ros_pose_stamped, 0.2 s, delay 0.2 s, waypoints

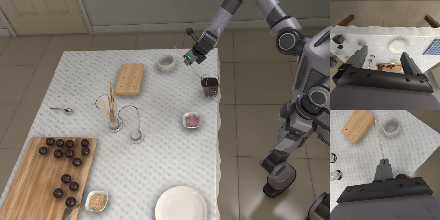R 262 -608 953, 9 -55 -83, -99 -9 -5, 1. L 389 -29 1147, 20 -28 -94, 82 57 0, 94. Camera 908 230 1968, -31 -54 -78, -77 62 -12
right_pose: {position: {x: 0.2622, y: -0.6079, z: 0.9528}, orientation: {x: 0.703, y: -0.650, z: 0.229, w: 0.176}}
right_gripper: {position: 0.0014}
left_pose: {position: {x: 0.3895, y: -0.0290, z: 1.1470}, orientation: {x: 0.458, y: 0.871, z: -0.080, w: 0.156}}
left_gripper: {position: 0.0937}

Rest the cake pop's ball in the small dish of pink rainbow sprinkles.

right_pose: {position: {x: 0.3008, y: -0.5988, z: 0.9238}, orientation: {x: 0.674, y: -0.710, z: 0.159, w: 0.127}}
right_gripper: {position: 0.0004}
left_pose: {position: {x: 0.3892, y: -0.0285, z: 1.1462}, orientation: {x: 0.458, y: 0.871, z: -0.082, w: 0.156}}
